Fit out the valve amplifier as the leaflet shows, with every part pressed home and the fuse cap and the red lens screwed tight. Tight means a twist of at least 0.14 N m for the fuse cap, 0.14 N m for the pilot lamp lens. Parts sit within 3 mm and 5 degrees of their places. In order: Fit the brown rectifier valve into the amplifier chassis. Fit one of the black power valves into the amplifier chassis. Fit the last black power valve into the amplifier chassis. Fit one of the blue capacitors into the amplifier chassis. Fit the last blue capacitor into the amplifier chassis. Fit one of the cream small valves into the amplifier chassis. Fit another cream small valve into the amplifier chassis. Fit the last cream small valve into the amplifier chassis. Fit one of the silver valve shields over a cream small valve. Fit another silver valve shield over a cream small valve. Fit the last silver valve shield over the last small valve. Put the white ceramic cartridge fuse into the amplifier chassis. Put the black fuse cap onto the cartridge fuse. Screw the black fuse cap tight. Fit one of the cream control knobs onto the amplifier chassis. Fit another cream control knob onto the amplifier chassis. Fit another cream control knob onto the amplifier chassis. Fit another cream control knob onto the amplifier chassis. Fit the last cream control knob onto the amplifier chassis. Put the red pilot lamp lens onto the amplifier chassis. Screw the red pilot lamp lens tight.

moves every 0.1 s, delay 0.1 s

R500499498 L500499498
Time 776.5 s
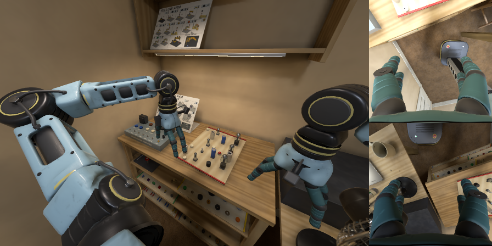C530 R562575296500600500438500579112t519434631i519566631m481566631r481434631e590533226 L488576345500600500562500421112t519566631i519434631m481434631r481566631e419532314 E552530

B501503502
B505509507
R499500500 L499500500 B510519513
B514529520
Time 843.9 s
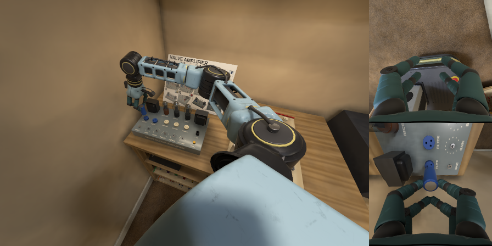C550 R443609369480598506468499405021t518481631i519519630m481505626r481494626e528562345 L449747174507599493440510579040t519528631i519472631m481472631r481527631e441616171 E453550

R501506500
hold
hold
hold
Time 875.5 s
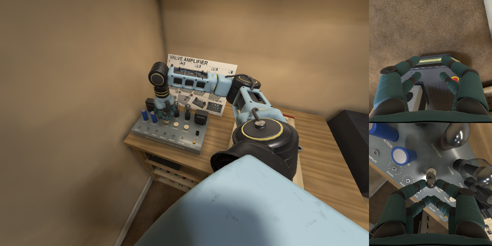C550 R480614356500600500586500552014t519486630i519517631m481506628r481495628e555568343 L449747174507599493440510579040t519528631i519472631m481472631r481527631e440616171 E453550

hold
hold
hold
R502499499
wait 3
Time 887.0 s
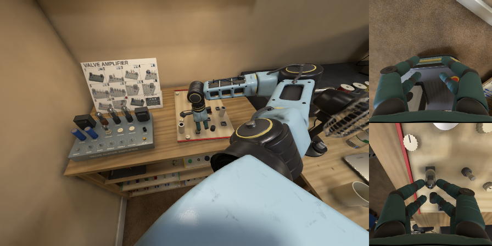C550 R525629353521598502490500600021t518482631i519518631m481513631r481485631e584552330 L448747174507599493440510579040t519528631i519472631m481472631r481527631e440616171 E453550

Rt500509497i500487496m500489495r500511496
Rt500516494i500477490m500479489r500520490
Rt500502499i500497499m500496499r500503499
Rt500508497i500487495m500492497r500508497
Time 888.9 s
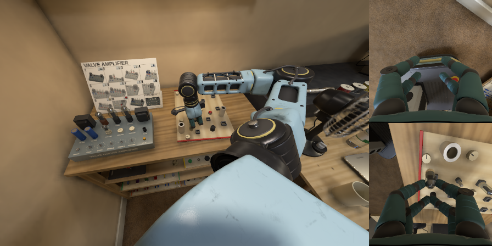C550 R510615345517598505468501595014t518485630i519516630m481504628r481494628e577557335 L448747174507600493440510579040t519528631i519472631m481472631r481527631e440616171 E453550

R424481474498466503500e431536528
R421483478499465503500e423528524
R419486482500464502500e421514519
R419488487500463502500e423495514
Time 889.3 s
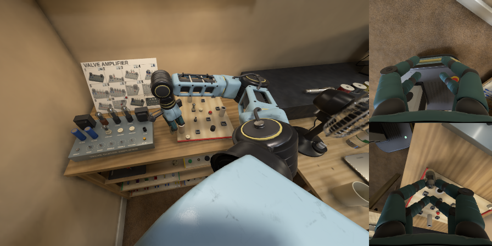C550 R485609338512599508434502575014t518485630i519516630m481504628r481494628e553567344 L449747174507599493440510579040t519528631i519472631m481472631r481527631e440616171 E453550

R418489493501462502500e425486508
R418490500502462502500e428485501
R419493506503463502500e431490494
R419495512503463502500e436490489
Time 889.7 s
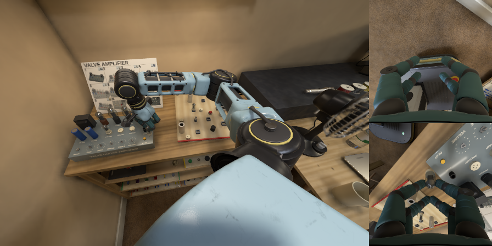C550 R458606337507599513409501541014t518485630i519516630m481504628r481494628e529563345 L449747174507599493440510579040t519528631i519472631m481472631r481527631e440616171 E453550

R422497517503464502500
R426498521504466502500
R435500522504470501500
R444502522504474501500
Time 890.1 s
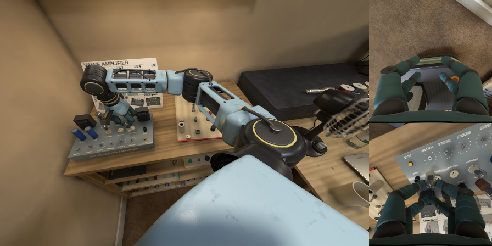C550 R433606344501599517400500503014t518485630i519516630m481504628r481494628e509560339 L449747174507599493440510579040t519528631i519472631m481472631r481527631e440616170 E453550

R456504519504479501500
R467506517504484501500
R479510512503490502500
R488513508502494502500
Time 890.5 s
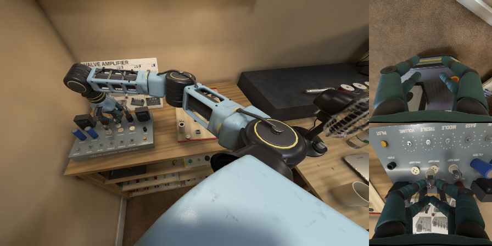C550 R420607349498598520402501483014t518485630i519516630m481504628r481494628e498559332 L449747174507599493440510579040t519528631i519472631m481472631r481527631e441616170 E453550

R495516505
R499516503
R501511501
R502506500
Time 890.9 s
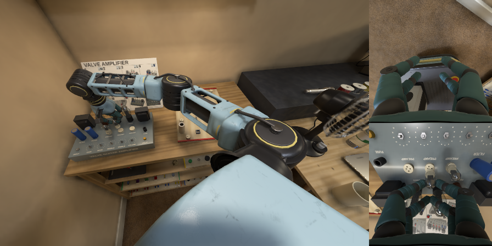C550 R418612350496598520402500480014t518485630i519516630m481504628r481494628e497561331 L449747174507599493440510579040t519528631i519472631m481472631r481527631e440616170 E453550

hold
hold
Rt500516493i500472485
hold
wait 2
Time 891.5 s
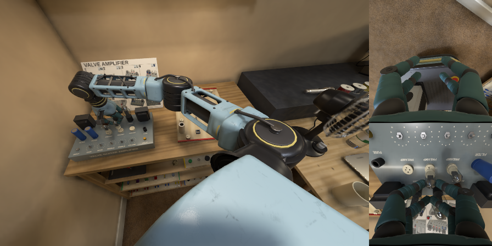C550 R419613350496598520402500480014t518485630i519516630m481504628r481494628e497561332 L449747174507599493440510579040t519528631i519472631m481472631r481527631e440616170 E453550

hold
R502499500
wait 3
R502501501499500501500
R502503502498500502500
R503506502497500502500
R502507501
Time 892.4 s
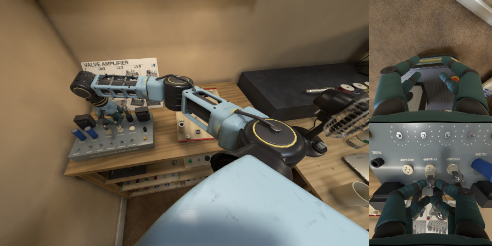C550 R419614351494598519402498480014t518485630i519516630m481504628r481494628e498562332 L449747174507599493440510579040t519528631i519472631m481472631r481527631e440616170 E453550

R502507500
R501506499
R501506499
R501506500
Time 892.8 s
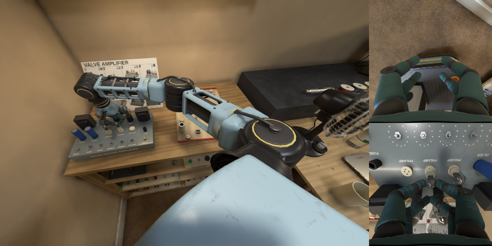C550 R419616351494598518402497480014t518485630i519515630m481504628r481494628e499563333 L449747174507599493440510579040t519528631i519472631m481472631r481527631e440616171 E453550

hold
hold
hold
hold
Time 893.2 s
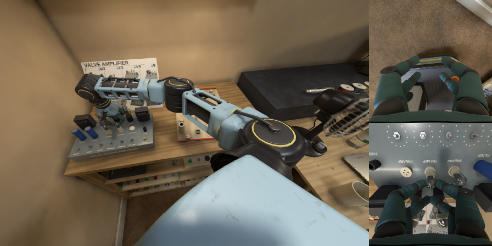C550 R419617351494598517402497480014t518485630i519515630m481504628r481494628e498563332 L449747174507599493440510579040t519528631i519472631m481472631r481527631e440616171 E453550

R502502500
hold
hold
R501504500t500523489i500463476m500472479r500529480
R501507500t500525487i500461473m500470476r500531477
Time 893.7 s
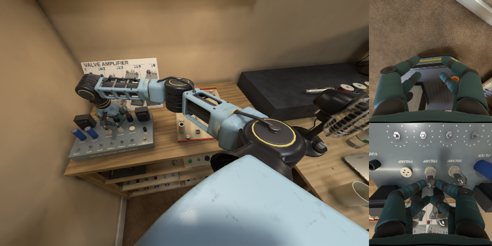C550 R419617351494598517402497480014t518485630i519515630m481504628r481494628e498564332 L449747174507600493440510579040t519528631i519472631m481472631r481527631e440616171 E453550

R501509500
R502511500m500469476
R502512500
R502514501
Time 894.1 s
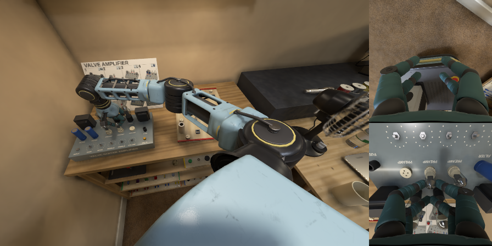C550 R418618351493598517402497480013t518486629i519515630m481504628r481494628e498564333 L449747174507600493440510579040t519528631i519472631m481472631r481527631e440616171 E453550

R501512501t501526486i500462475
hold
hold
R501507500t500520491i500469483m500476484r500525484
R501505500t500507498i500489496m500491496r500509496
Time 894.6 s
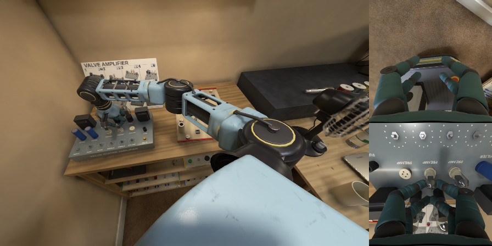C550 R418619351493598517402497480014t518486629i519516630m481504628r481494628e498565332 L448747174507600493440510579040t519528631i519472631m481472631r481527631e440616171 E453550

R501503500t500499500i500501500m500501500r500499500
R501501500t500497500i500503500m500503500r500497500
R501500500t500495500i500504500m500505500r500495500
Rt500492501i500506500m500513501r500489501
Rt500492501i500505501m500514502r500488502
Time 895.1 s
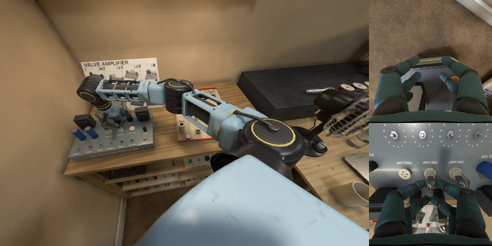C550 R419619351494598517402497480021t518482629i519519630m481508628r481490629e499564332 L449746174507599493440510579040t519528631i519472631m481472631r481527631e440616170 E453550

Rt500497501i500502501m500512502r500490502
R502499500
Rm500504501r500497501
R501493500t500500501i500501500m500503500r500497500
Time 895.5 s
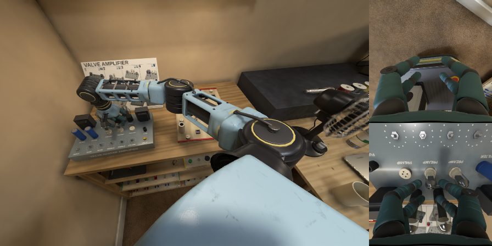C550 R419619351494598518402497480029t518477631i519523631m481521630r481479631e499564332 L449747174507599493440510579040t519528631i519472631m481472631r481527631e440616170 E453550

R501481499m500503500
R501466500r500498500
R502454500500501500500
R508453503500507501500
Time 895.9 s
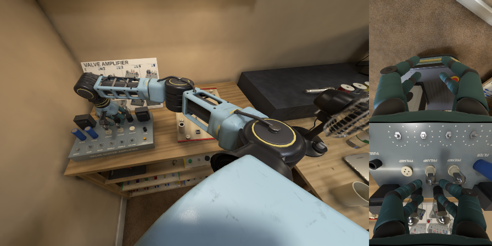C550 R419612351494598518402497480031t518477631i519523631m481523631r481477631e499561333 L449747174507599493440510579040t519528631i519472631m481472631r481527631e440616170 E453550

R518461506498517502500
R532471512497530504500
R547479519495545507500
R559485524494556508500e550504525
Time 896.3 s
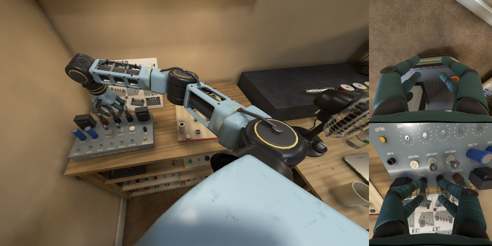C550 R425599353494598517400494502031t518477631i519524631m481524631r481477631e506558338 L449747174507599493440510579040t519528631i519472631m481472631r481527631e441616171 E453550

R566489527493563508500e556504524
R569494528493567508500
R570497528493568507500
R569499528493568507500
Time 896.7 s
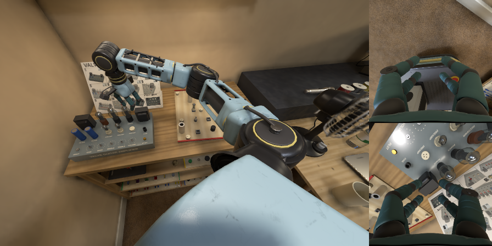C550 R445596362495599514426487566031t518477631i519524631m481524631r481477631e525560345 L449746174507600493440510579040t519528631i519472631m481472631r481527631e440616170 E453550

R570502528493568506500
R570504527493569505500
R570507527494569504500e556500498
R570509527494569503500
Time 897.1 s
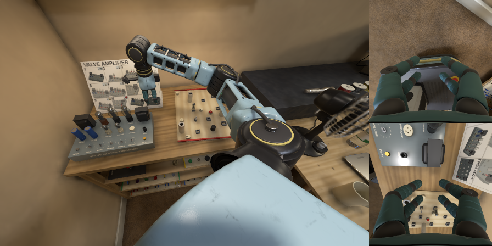C550 R468596371496599509495491599031t518477631i519524631m481524631r481477631e544562346 L449746174507600493440510579040t519528631i519472631m481472631r481527631e440616170 E453550

R569510527495568503500
R569513527495568502500
R568515527495568502500
R566519526496566501500
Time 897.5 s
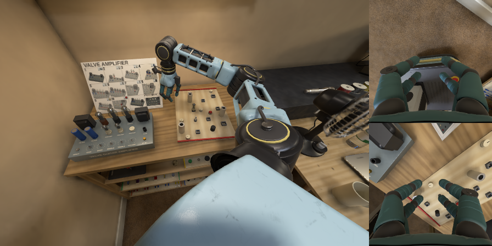C550 R490601380498600505567498574031t518477631i519524631m481524631r481477631e560561343 L449747174507599493440510579040t519528631i519472631m481472631r481527631e440616170 E453550

R561522524497561500500
R553525521497552499500
R543527517498542499500
R531528511499531499500
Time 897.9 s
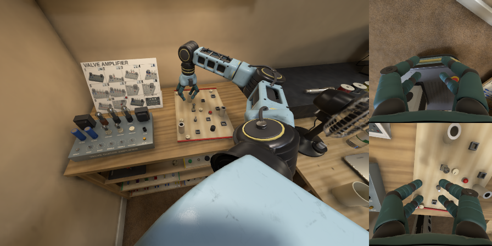C550 R510608388499600501599500516031t518477631i519524631m481524631r481477631e570560339 L448746174507600493440510579040t519528631i519472631m481472631r481527631e440616170 E453550

R520530506500519500500
R511528502500510500500
R505524500
R502516499
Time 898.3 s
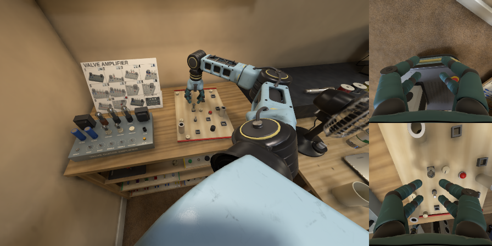C550 R517618391500600500600500493031t518477631i519524631m481524631r481477631e572560338 L448746174507599493440510579040t519528631i519472631m481472631r481527631e440616170 E453550

R500509499
R500503499
hold
hold
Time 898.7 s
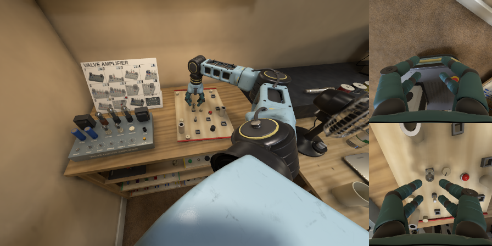C550 R517622391500600500600500492031t518477631i519524631m481524631r481477631e572561338 L448746174507599493440510579040t519528631i519472631m481472631r481527631e440616170 E453550

hold
hold
R499499498
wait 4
R500504498500501500500
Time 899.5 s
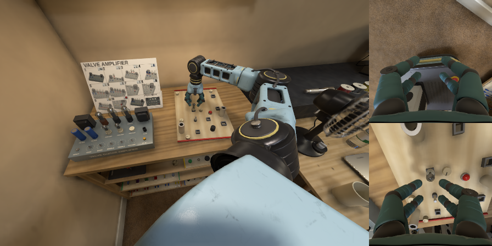C550 R516622391500600500600500492031t518477631i519524631m481524631r481477631e572561338 L448746174507599493440510579040t519528631i519472631m481472631r481527631e440616170 E453550

R499510498
R499516498
R500518499
R500517499
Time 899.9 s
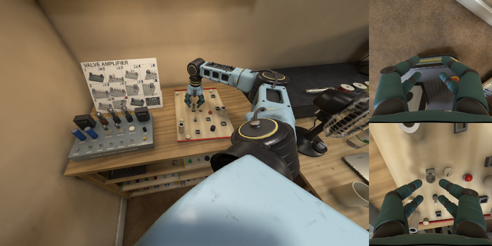C550 R516626391500600500600500491031t518477631i519524631m481524631r481477631e571562338 L448746174507599493440510579040t519528631i519472631m481472631r481527631e440616170 E453550

R501513499
R500507499
hold
hold
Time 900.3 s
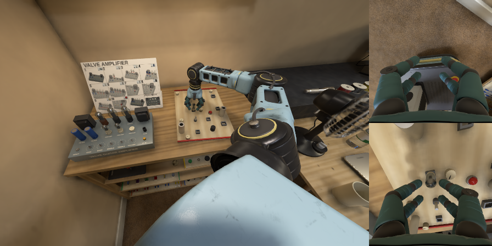C550 R516630391500600500600500492031t518477631i519524631m481524631r481477631e571563338 L448746174507599493440510579040t519528631i519472631m481472631r481527631e440616170 E453550

hold
Rt500507499i500494500m500495500r500505500
Rt500511499i500488500m500489500r500511500
Rt500506499i500489500
Rt500505500i500495500m500496500r500505500
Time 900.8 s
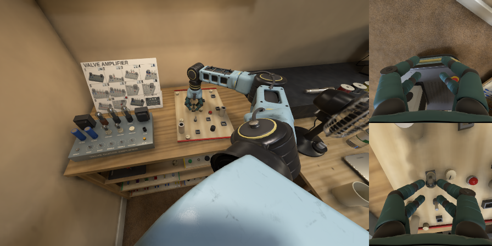C550 R516630391500600500600500492017t518484631i519517632m481516631r481484631e571563338 L448746174507599493440510579040t519528631i519472631m481472631r481527631e440616170 E453550

Rt500499500i500501499m500496500r500504500
Rt500507498i500489496m500492497r500508497
Rt500514494i500477490m500481492r500519491
Rt501520491i500469484m500475486r500525485
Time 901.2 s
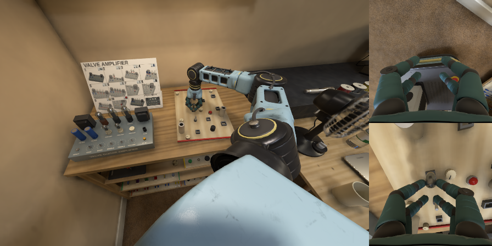C550 R516630391500600500600500492016t518484631i519516631m481508629r481493629e571563338 L448746174507599493440510579040t519528631i519472631m481472631r481527631e440616170 E453550

Ri500471485m500481489r500519488
Ri500470485m500482490r500518490
hold
R500500499
